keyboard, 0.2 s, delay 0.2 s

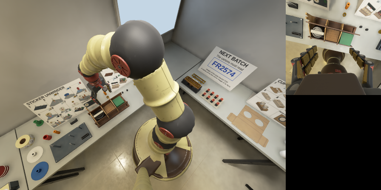R -279 667 384, 0 100 -1, 57 1 82, 107. Camera 973, 0 86 51, 100 0 0

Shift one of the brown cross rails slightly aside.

> d15 f7 w7 q8 x58
